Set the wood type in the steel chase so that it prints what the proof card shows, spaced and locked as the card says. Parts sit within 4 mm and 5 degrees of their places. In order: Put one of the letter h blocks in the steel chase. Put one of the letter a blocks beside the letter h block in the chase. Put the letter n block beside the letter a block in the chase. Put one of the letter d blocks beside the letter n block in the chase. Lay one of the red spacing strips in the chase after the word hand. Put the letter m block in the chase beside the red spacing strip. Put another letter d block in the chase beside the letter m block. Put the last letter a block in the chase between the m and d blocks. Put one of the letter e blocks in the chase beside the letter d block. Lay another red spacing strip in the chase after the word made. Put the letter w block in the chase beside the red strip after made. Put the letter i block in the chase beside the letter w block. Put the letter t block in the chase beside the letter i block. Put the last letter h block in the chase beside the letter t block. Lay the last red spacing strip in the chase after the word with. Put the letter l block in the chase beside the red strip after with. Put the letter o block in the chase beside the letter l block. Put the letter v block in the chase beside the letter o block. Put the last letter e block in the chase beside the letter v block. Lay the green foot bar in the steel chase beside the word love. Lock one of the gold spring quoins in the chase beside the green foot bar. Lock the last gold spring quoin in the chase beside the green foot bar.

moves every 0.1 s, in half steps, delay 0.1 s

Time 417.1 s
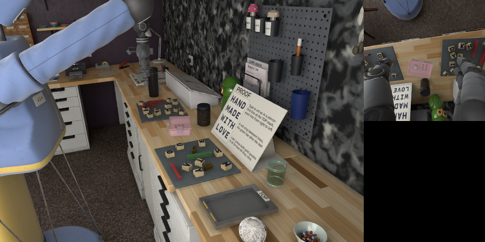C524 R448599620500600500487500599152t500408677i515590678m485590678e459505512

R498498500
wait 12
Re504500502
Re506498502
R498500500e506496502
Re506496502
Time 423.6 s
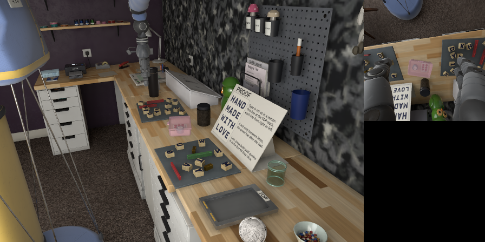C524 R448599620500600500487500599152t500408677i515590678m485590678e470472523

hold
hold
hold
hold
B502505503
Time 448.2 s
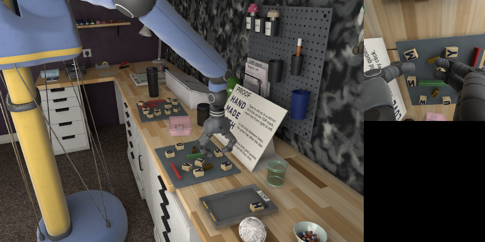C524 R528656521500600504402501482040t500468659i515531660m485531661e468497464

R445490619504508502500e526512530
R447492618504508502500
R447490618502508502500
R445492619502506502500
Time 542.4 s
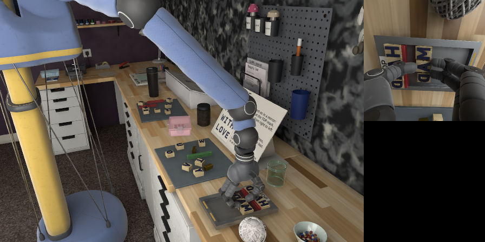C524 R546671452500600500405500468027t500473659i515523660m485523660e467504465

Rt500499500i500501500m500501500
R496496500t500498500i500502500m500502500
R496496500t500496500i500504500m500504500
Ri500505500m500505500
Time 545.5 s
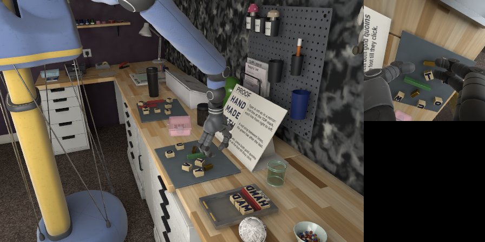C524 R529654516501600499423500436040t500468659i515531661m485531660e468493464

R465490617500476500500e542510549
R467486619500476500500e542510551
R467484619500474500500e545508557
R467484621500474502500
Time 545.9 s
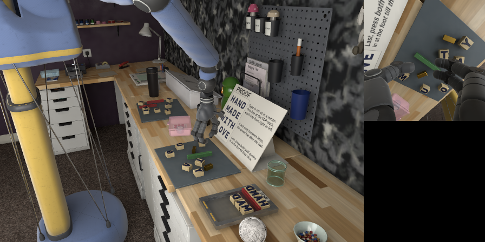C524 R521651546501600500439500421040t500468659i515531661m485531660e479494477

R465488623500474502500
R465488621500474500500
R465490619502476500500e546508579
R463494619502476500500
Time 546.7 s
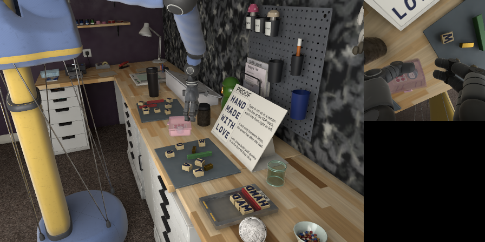C524 R506649599500600500475500403040t500468659i515531661m485531660e499500514

R463500621500476500500
R465500623500474500500
R467502621500474500500
R469502623502476500500e515514613
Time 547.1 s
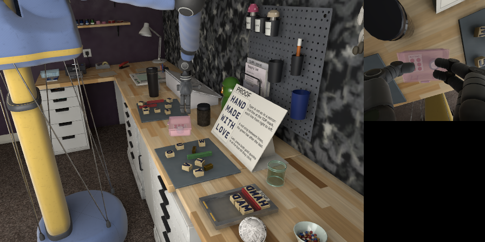C524 R500649623500600499491499400040t500468659i515531661m485531660e504502534

R467504621502476500500
R467506619500474500500
R467508619500474500500
R465508621500474500500
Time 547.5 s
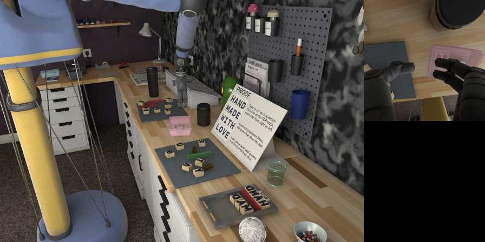C524 R493651650499600500511500401040t500468659i515531661m485531660e507506561

R463506621502476498500e485512620
R463502619502476498500
R463502619502474500500
R463504617500474500500
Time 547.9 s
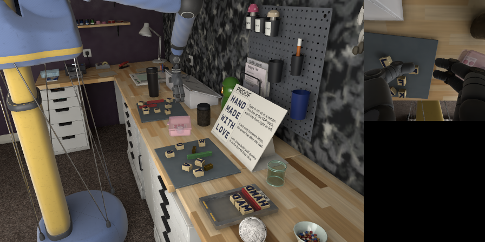C524 R486653677500600500530500405040t500468659i515531661m485531660e504508588

R465504619500476498500
R467506621502476498500
R469508621502474498500
R467510621502474500500
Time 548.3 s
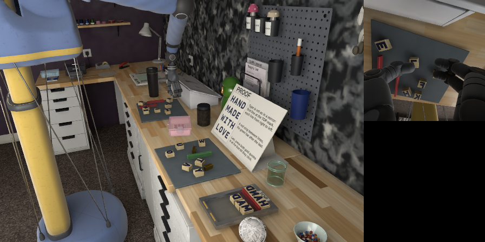C524 R479655703499600499548500412040t500468659i515531661m485531660e495511613

R465512615502476500500
R471522595502478498500
R479530570502482498500
R487530537502488498500
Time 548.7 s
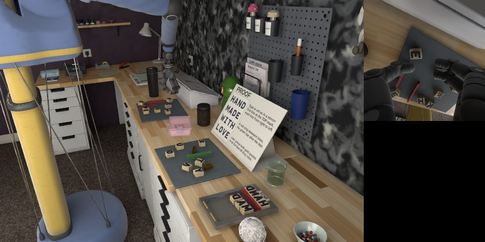C524 R472660730499600499565500424040t500468659i515531661m485531660e479516640

R493526513502492498500
R498516500
R498506498
hold
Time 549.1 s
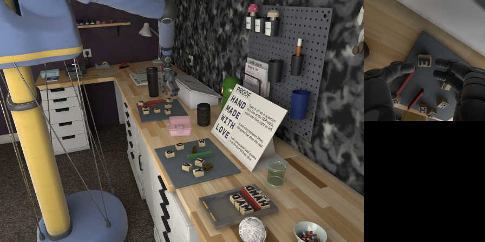C524 R471665733499600500569500428040t500468659i515531661m485531660e477518643

hold
hold
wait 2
R496500498
hold
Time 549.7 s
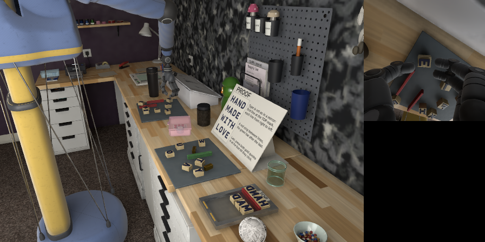C524 R471665733500600500569500427040t500468659i515531661m485531660e477518643

hold
hold
R496512500500498500500
R494526500
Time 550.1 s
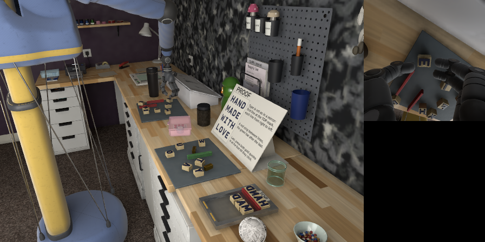C524 R471667733500600500569500428040t500468659i515531661m485531660e476519643

R496526502500498500500
R498520500
R496512498
R498504498
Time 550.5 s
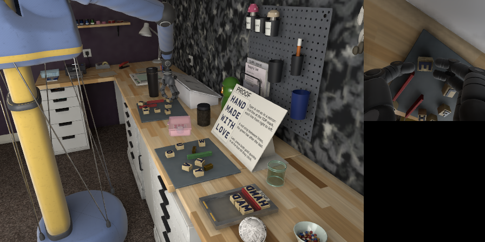C524 R470672733499600500570500429040t500468659i515531661m485531660e474522644

hold
R498500500t500506500i500495500m500495500
Rt500512500i500487500m500488500
R498498500t500502499i500499499m500499499
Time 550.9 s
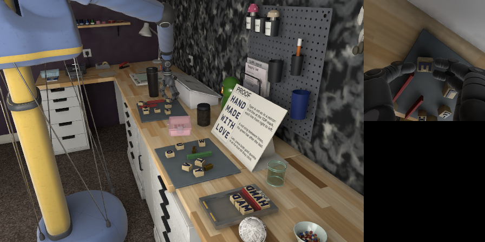C524 R470672733499600500570501428035t500471659i515529661m485529660e474523644

Rt500502499i500499499m500499499
Rt500501498i500500498
Rt500502499i500498499m500498499
hold
Rt500502500
hold
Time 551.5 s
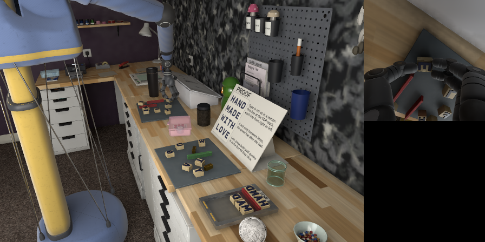C524 R470672733499600500570501429029t500474658i515526659m485526659e474523644

hold
Ri500498500m500498500
R498496498t500502499
hold
R498496500t500503499
R498496500i500498499m500497499
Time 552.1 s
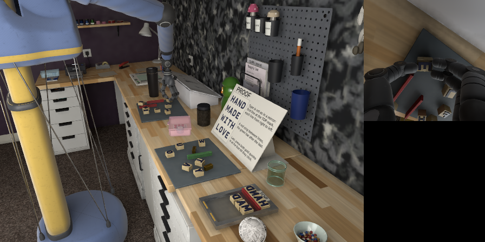C524 R470672733499600500570500429028t500475658i515525660m485526660e474523644

R498496500t500504498i500497499
Rm500496499
Rt500505498i500496499
Rm500495499
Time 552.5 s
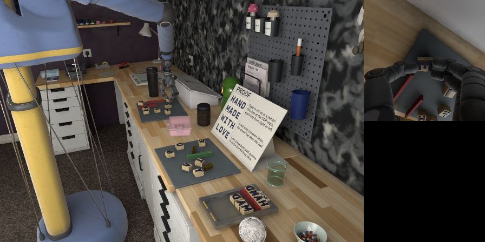C524 R470671733499600500570501429028t500475658i515526660m485526660e474523644

R498496500t500506497i500495498m500495498
Rt500507497m500494498
R498496500
Ri500494497m500493497
Rt500508496i500493497
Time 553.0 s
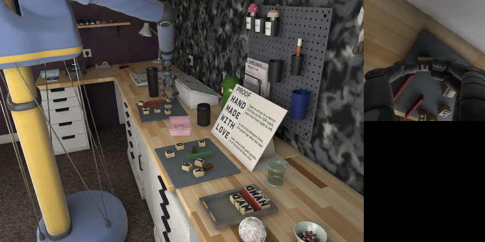C524 R470671733499600500570501429028t500475658i515525660m485525660e474522643

hold
R498494500
R498480500
R500464496
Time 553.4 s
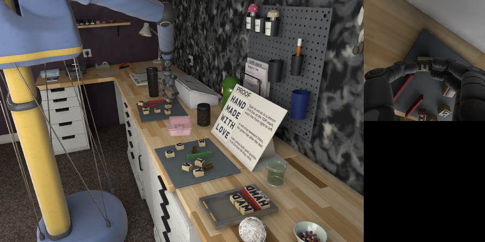C524 R470670733499600500570501429028t500475659i515525660m485525660e475521643

R504450476
R512446447
R523454414500506500500
R531468387498512500500
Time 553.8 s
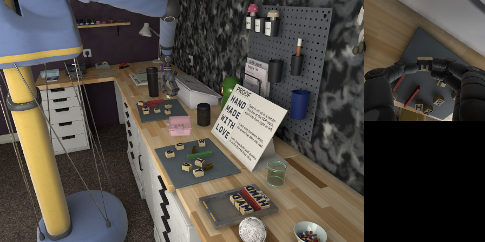C524 R473660725500600500569500428028t500475659i515525660m485525660e486513631

R532478375498518502500
R530484375500526502500
R530488375498528502500e547488388
R528488375498528502500
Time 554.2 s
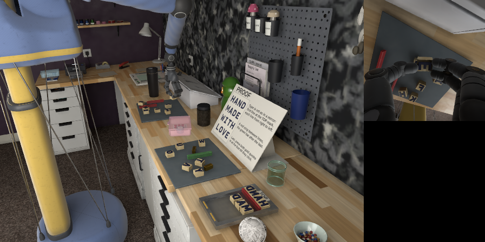C524 R480656697500600501557501418028t500475659i515525660m485525660e499509606

R529488377498528500500
R531490377498528500500
R530490375498528500500
R530488375498528502500
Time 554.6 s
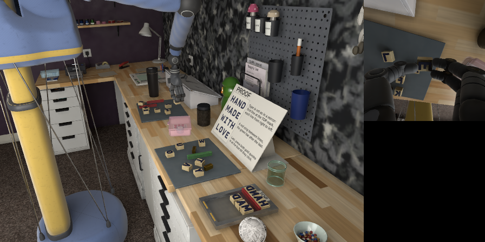C524 R487654670500600500538500407028t500475659i515525660m485525660e505506578

R530486375500528502500e510486377
R532484373500528500500e504482377
R534484373498528500500e498482376
R534486373498528500500e492482374
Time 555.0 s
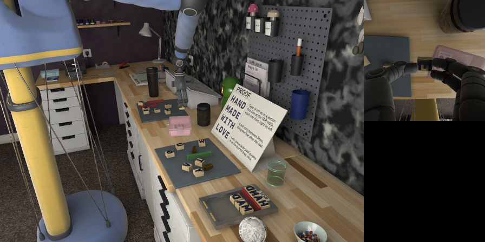C524 R495651641500600501517501401028t500475659i515525660m485525660e507502550

R530486375498528500500
R528486375498528500500
R530490375500528500500
R530494375500528500500e467486386
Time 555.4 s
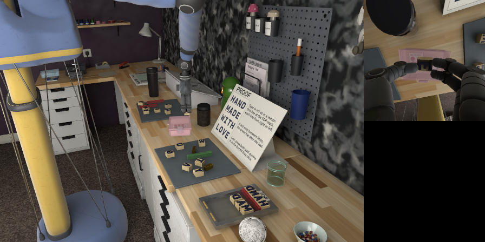C524 R502649613500600500495500400028t500475659i515525660m485525660e502499521

R529494377498528500500e464486393
R527494380498528500500e460488399
R527500378498528500500e456490401
R531502377500528500500e453490405
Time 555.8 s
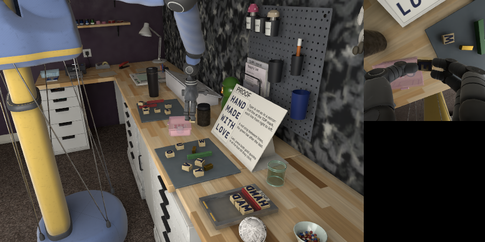C524 R508648589500600500476500403028t500475659i515525660m485525660e495496504

R533506377500528500500e451492412
R533506379500528498500e452494422
R531506379498528498500e452494427
R529504379498528500500e453494433
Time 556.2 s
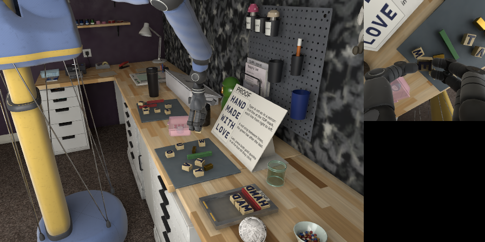C524 R515650561500600500456500410028t500475659i515525660m485525660e484494484

R529506377500528500500e453498439
R529508377500528498500e456496445
R530506373500528498500e458496451
R532504373500528498500e461498457
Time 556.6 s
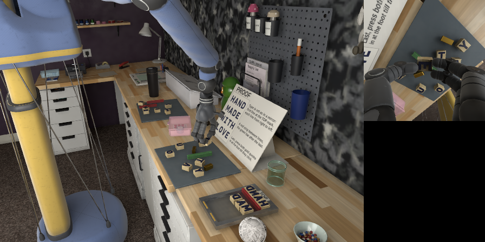C524 R522652534500600500437500422028t500475659i515525660m485525660e474492469

R530504375498528500500e465500465
R531502377498528498500e472500472
R531502377500528498500e480502479
R530506375500528498500
